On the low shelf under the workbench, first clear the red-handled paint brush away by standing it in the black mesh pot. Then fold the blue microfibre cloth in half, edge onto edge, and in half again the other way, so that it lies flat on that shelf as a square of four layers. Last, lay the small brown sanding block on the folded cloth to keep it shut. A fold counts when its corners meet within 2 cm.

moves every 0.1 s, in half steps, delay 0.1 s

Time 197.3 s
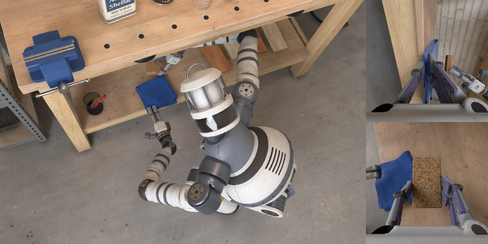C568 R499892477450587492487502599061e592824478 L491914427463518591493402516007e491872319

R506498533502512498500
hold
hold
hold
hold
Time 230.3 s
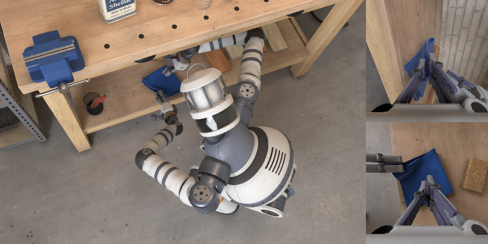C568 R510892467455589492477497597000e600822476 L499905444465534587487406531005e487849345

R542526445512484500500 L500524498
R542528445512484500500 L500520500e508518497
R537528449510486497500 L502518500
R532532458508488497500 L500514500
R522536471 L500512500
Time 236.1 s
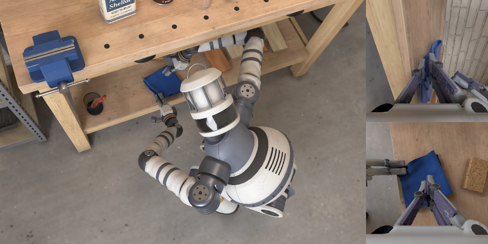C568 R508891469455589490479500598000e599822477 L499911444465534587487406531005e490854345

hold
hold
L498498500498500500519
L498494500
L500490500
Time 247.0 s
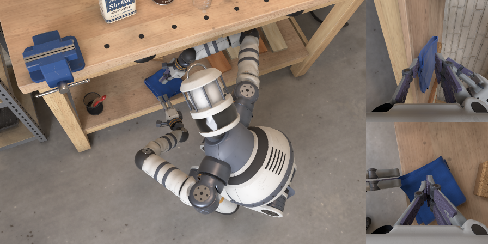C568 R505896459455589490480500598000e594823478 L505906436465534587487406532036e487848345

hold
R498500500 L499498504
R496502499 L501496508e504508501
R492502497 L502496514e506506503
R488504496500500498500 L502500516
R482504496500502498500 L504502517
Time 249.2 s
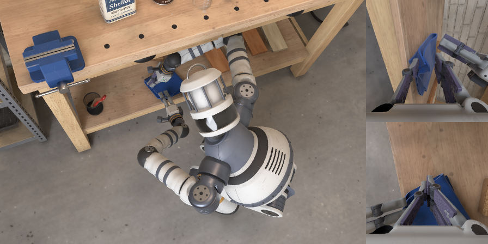C568 R490899456458590493483500599000e576824478 L506906441465534587487406532036e489849348

R500526500 L502506500
R500524500
R500522500
R500520500 L500502500
R502516500
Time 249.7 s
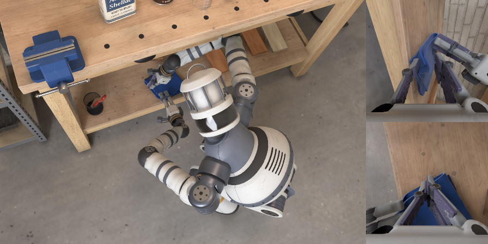C568 R490904456458590493483500599000e574826478 L506907441465534587487406532036e490850348

R500510500
R500506500
hold
hold
hold
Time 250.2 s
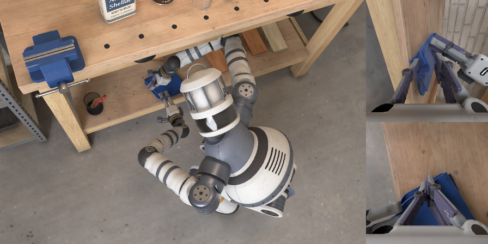C568 R490907456458590493483500599000e573827477 L506907441465534587487406532035e490850348

R500500502 L500502500
R497502504 L500504500
R497502506
R495502505
R495500507
R495500509
R495500509
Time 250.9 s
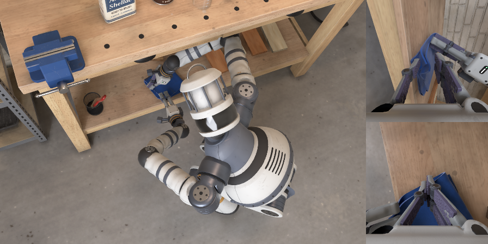C568 R489907457458590493483500599000e573827477 L506907441465534587487406532035e490850348

R495500507
hold
hold
hold
R500486500
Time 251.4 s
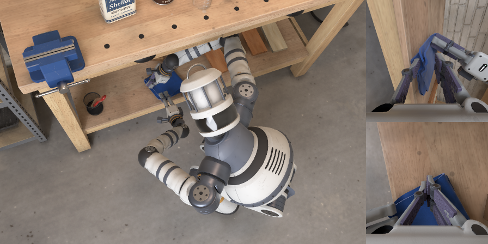C568 R489907458458590493483500599000e573827477 L506907441465534587487406532035e490850348

R504472499
R517458494502498500500
R536456491504494501500
R560468490506490501500
R580486489508486501500
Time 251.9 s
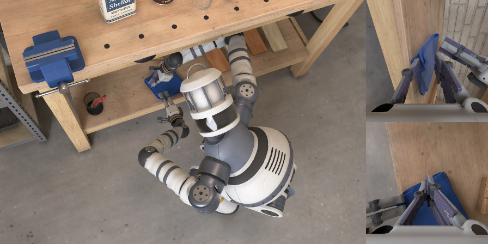C568 R493899457457590493481498598000e577824478 L506907441465534587487406532035e490850348

R591496486508486501500
R595498485508484499500
R597500485508484499500
R593504487510484499500
R580516489508486499500
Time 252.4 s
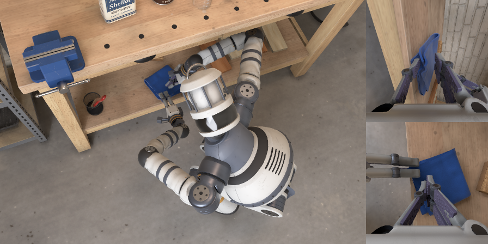C568 R513898454457590495470491595000e599823477 L506907441465534587487406532035e490850348

R564528491506490499500
R537536495
R517534496
R504522499500498500500
R502508500500498500500
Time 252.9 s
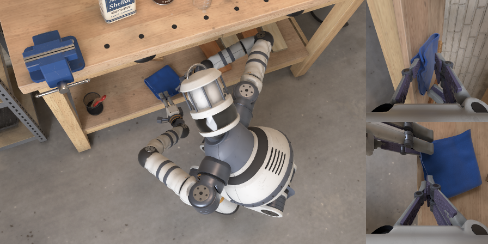C568 R526904452457590496464486592000e610824473 L506907441465534587487406532035e490850348

hold
hold
R500500500
R498506498
R497514494
R495520493
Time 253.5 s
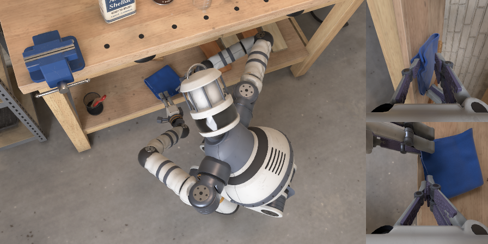C568 R526905452457590496463486592000e609824474 L506907441465534587487406532035e490850348

R497520495
R498516498
R500512500
R502508502
R504504503
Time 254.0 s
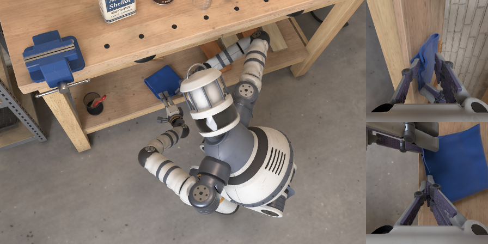C568 R525909451457590496463486592000e606825475 L506907441465534587487406532035e490850348

R505500505
R507500505
R507500507
R507500507
R505500505
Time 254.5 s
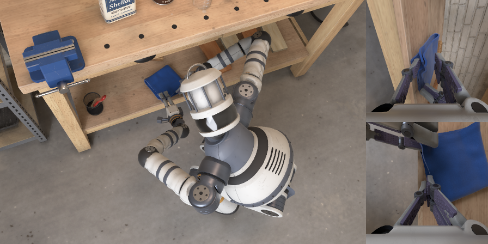C568 R527910452457590496463486592000e607825474 L506907441465534587487406532035e490850348

R504500503
hold
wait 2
R500502500
hold
R502502502
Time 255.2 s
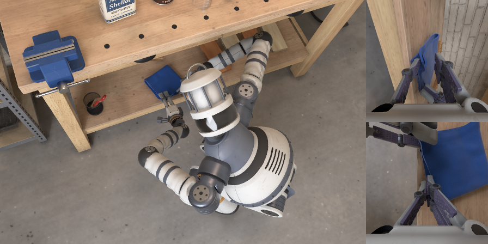C568 R528910453457590496463486592000e609825474 L506907441465534587487406532035e490850348

R504502503
R505502505
R505502505
R505500505
R505500505
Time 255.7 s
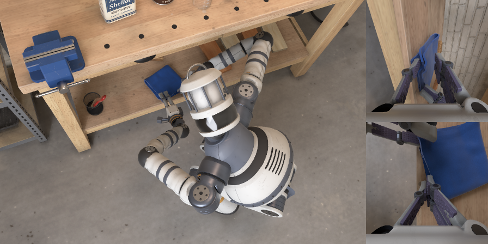C568 R528910454457590496463486592000e609825473 L506907441465534587487406532035e490850348

hold
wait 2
R502502502
R503502505
hold
R503500505
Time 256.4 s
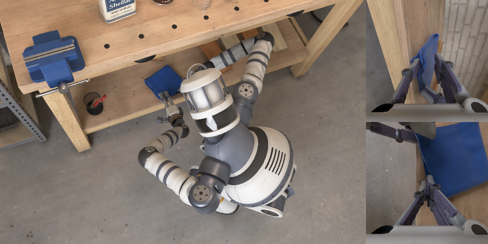C568 R529910455457590496463486592000e611825473 L506907441465534587487406532035e490850348

R503500505
hold
R502500502
hold
hold
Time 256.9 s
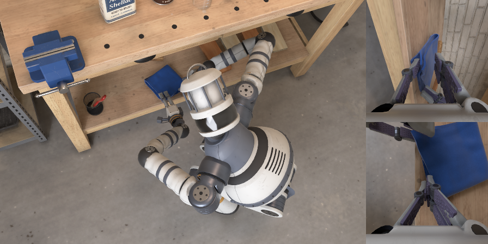C568 R530910456457590496463486592000e612824473 L506907441465534587487406532035e490850348

hold
R500494500
R500484500
R494468501498502500500
R485458504
R470454510494506501500
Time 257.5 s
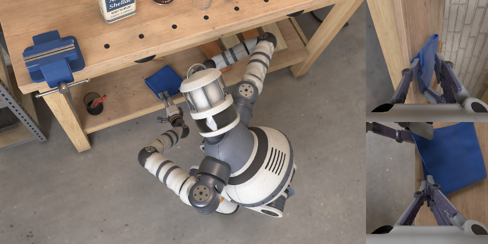C568 R530908456457590496463486592000e613824472 L506907441465534587487406532035e490850348

R457456516492510501500
R440462522488514500500
R430470525486516500500
R430480525486516502500
R440484522490514503500
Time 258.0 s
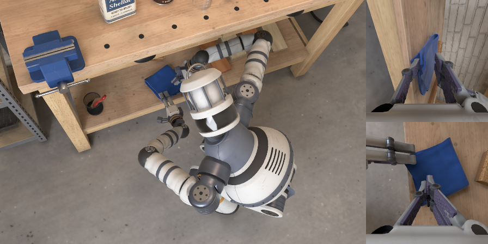C568 R520898459456590493471493595000e607823474 L506907441465534587487406532035e490850348

R457488516494510501500
R474492511496506501500
R487498504
R496500501
hold
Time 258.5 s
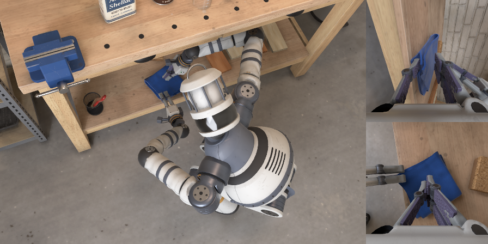C568 R509895464455589490479500598000e599823477 L506907441465534587487406532035e490850348

hold
hold
R490502497500502498500
R477504491
R458508484500502498500
R444510478500502498500
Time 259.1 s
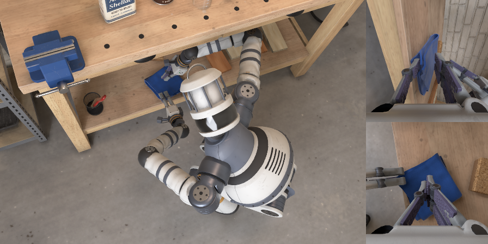C568 R507895463455589491480500598000e596823477 L506907441465534587487406532035e490850348

R437512475501504496500
R437514475e423508502
R448524479500504498500
R464534485
R481536493
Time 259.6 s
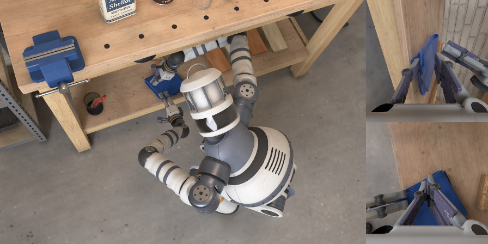C568 R494898458458590492482501598000e579824478 L506907441465534587487406532035e490850348

R492530499
R500524502
R502520500
R502516500
R500512500
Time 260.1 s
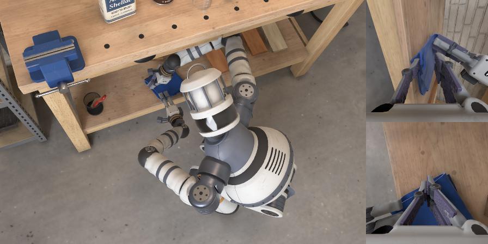C568 R490905457458590492483501599000e574826478 L506907441465534587487406532035e490850348

R499506504
R499502506
R499500510
R498500512
R498500514
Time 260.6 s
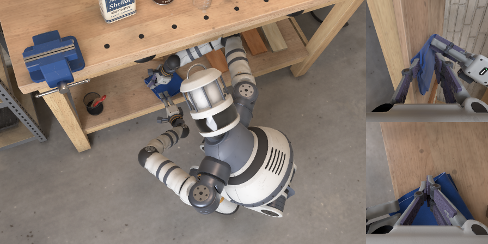C568 R490907457457590492483501599000e574827477 L506907441465534587487406532035e490850348

R500500512
R499500510
R499500508
R499500506
hold
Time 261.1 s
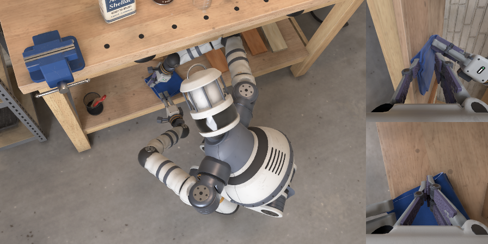C568 R490907460457590492483501599000e574826478 L506907441465534587487406532035e490850348

hold
hold
L500498500
L500492500
L500490498
L501490496
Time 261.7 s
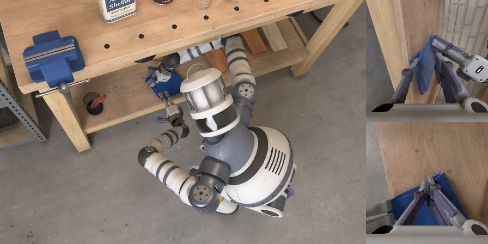C568 R490907461457590492483501599000e574826478 L506907441465534587487406532036e490850348

L503494490
L506496485
L509498477
L512500471
R500494500 L513500463
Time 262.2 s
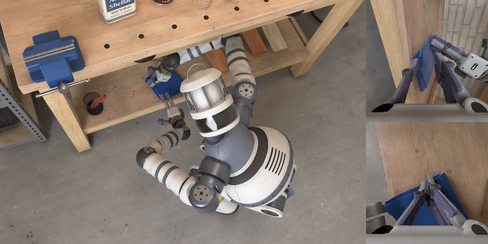C568 R490907461457590492483501599000e574826478 L507905438465535587487406532036e488849347

R500484500 L515502462
R500470500 L511506465e495512481
R500466500 L510512473
R500474500 L504510484
hold
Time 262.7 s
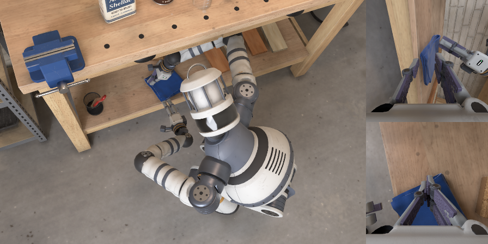C568 R490902461457590492483500599000e576825478 L510907429465534587487406532036e486850343

hold
hold
R502500500 L500502500500500500464
R506498501 L500506500
R512496502 L502514498
R518492502 L502520498
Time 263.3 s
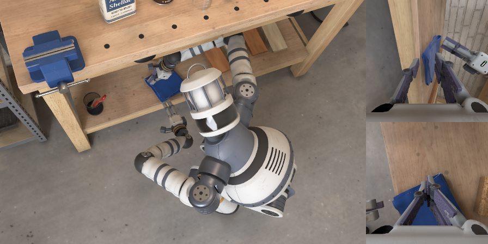C568 R491901461457590492483501599000e577824478 L510908429465534587487406532036e486851343

R526490504500498502500 L500526498
R532488504 L498532498
R538486505500498502500 L501538496
R540484505500498502500 L503540496
R540486505500496502500 L503538496
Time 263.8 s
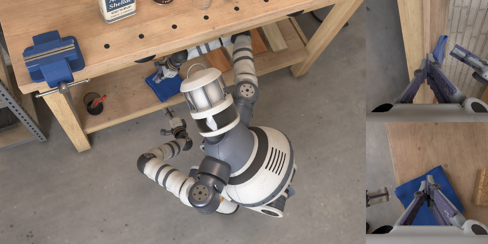C568 R498898462456589492482500598000e584823478 L510915429465534587487406532000e489855343

R536486505 L501536496
R530488504 L501530496e511522493
R522492503498498502500 L500522498
R516496502 L500516498
R510498501
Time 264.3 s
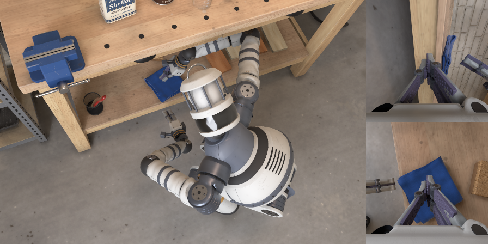C568 R506895463455589490480500598000e595823477 L511923428465534587487406532000e492860342

R504498501 L500504498
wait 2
R500500500
hold
R498502500
R492508497500502498500
R483518494501504496500
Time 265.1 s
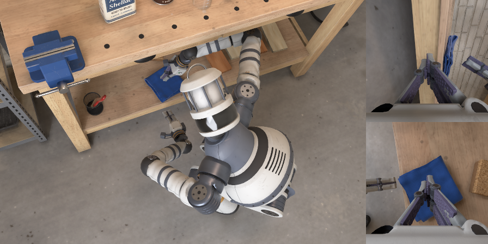C568 R506895463455589490480501598000e596823477 L511923428465534587487406532000e493861342

R475528492503504496500
R473538492503504496500
R479544493501504496500
R487542494
R494530497
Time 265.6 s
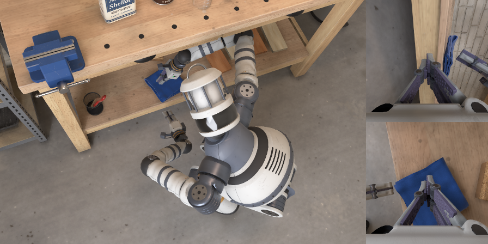C568 R501902461458590492483501599000e586824478 L511923428465534587487406532000e493861342

R498518500
hold
hold
hold
R500502500
R500508500
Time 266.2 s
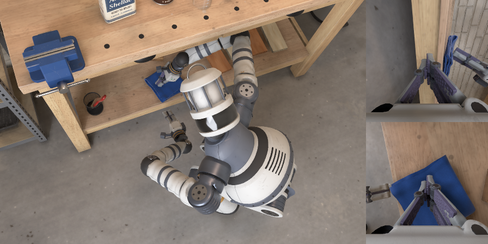C568 R500906461458590492483501599000e584825478 L511923428465534587487406532000e493861342

R500514500
R500516500
R502514500
hold
R500504500
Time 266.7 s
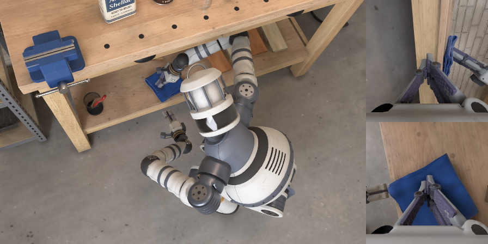C568 R500909461458590492483501599000e583826478 L511923428465534587487406532000e493861342

R500502502
R497502506
R497504510
R494504511
R494502513
R494502515
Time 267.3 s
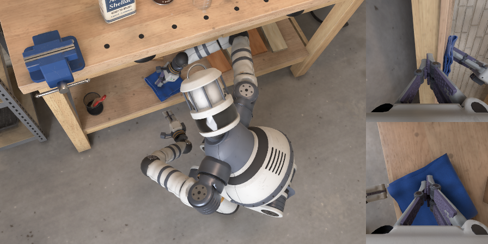C568 R500909462458590492483501599000e583826478 L511923428465534587487406532000e493861342

R494502513
R496502512
R497502510
hold
hold
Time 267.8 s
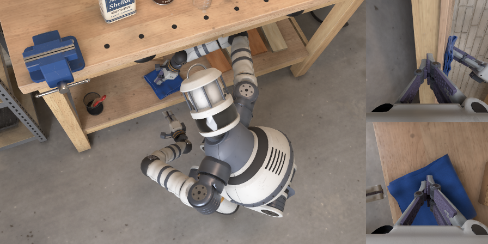C568 R499909465458590492483501599000e582826478 L511923428465534587487406532000e493861342

hold
R500486502
R501466506502500502500
R501446520502504502500
R501438536502506502500
R500446540500508500500
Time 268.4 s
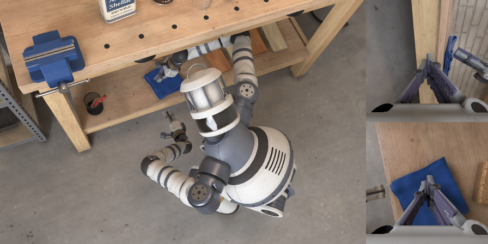C568 R499904466457590493483500599000e585824478 L511923428465534587487406532000e493861342

R501462536500506500500
R501482522
hold
R500498502
hold
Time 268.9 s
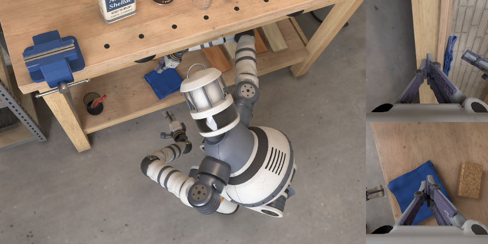C568 R499895474456590495488500599000e588822478 L511923428465534587487406532000e493861342

hold
R499502510500502500540
R498502526500504500540
R497502552500508500540
R498500574500512498540
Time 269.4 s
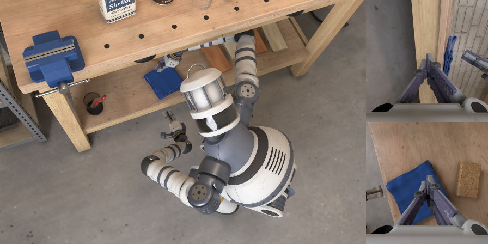C568 R499895476456590496489500599000e588822478 L511923428465534587487406532000e493861342

R495500592500514498540
R496500602500516498540
R496502600502516498540
R496502590502514498539
R497500566502510500500
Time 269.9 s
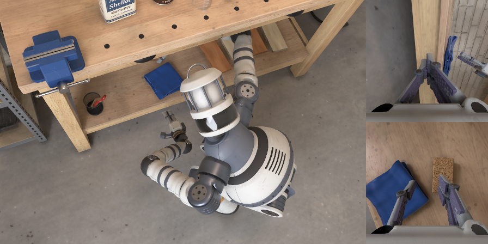C568 R498895497457590500500501600061e584822478 L511923428465534587487406532000e493861342

R498500544502508500500
R499500522
hold
hold
hold
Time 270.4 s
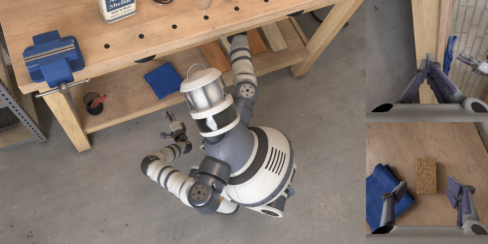C568 R498895507458591502506500600089e580823478 L511923428465534587487406532000e493861342

R494512501500498500500
R488526502
R482540502500498500500
R480546501502498500500
R480546501
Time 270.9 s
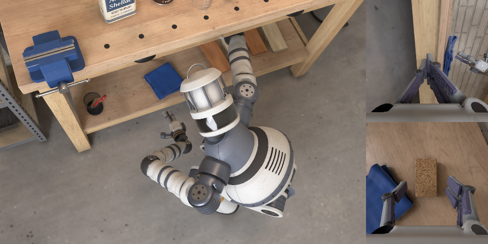C568 R496899507458591502505500600089e577824478 L511923428465534587487406532000e493861342

R482542502
R486532500
R490524501500500500500
hold
R498504500
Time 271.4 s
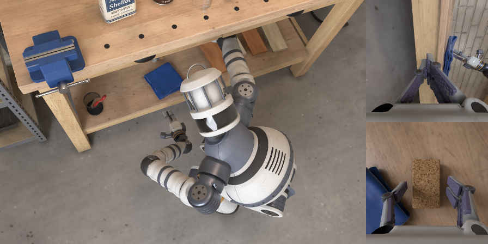C568 R492908507458591502504500600089e570829477 L511923428465534587487406532000e493861342

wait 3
R500500500500500500460
R500500500500500500460
R500500500500500500460
hold
hold
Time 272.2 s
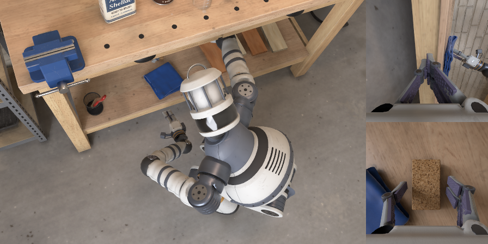C568 R491909508458591502504500600089e570829476 L511923428465534587487406532000e493861342

R500500500500500500460
R500500500500500500460
R500500500500500500490
R500500500500500500490
R500500500500500500490
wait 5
R500482500
R500462500
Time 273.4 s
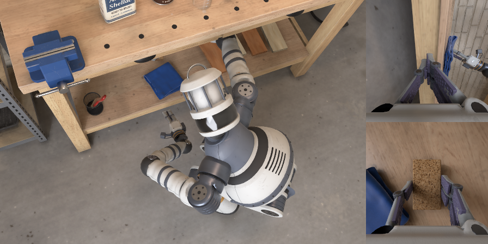C568 R491909508458591502504500600061e570829477 L511923428465534587487406532000e493861342

R500436498500498500500
R503426492500496500500
R508438471500486500500
R513464447500474500500
R518488428498464500500
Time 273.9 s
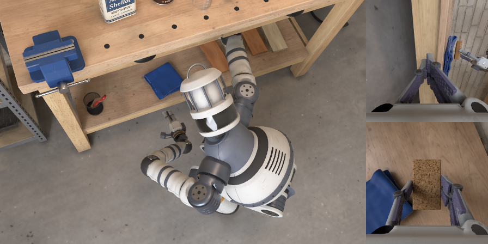C568 R492896506457590501501499600061e575823478 L511923428465534587487406532000e493861342

R519496418498460500500
R522500414498460500500
R522502414498460500500
R524502414496458499500
R522502416496458497500
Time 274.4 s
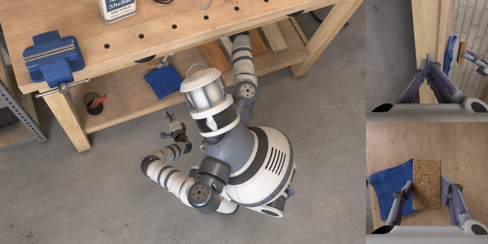C568 R497894487459590489470498595061e583822478 L511923428465534587487406532000e493861342

R519502432498466498500
R513500451498476500500
R508500475
hold
R500500498
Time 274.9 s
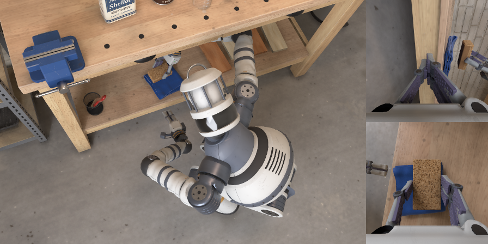C568 R501894472463590478448499585061e586822478 L511923428465534587487406532000e493861342

hold
hold
R500510500
R500520500
R500528500
R498530502
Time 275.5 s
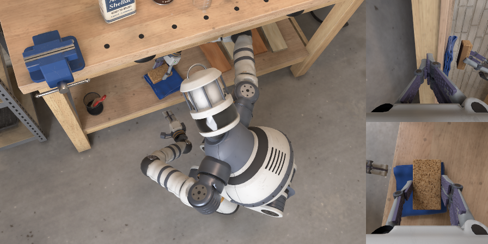C568 R501896472463590478448500585061e585822478 L511923428465534587487406532000e493861342

R497528504
R497526506
R497520506502500500500
R497516506
R497512504
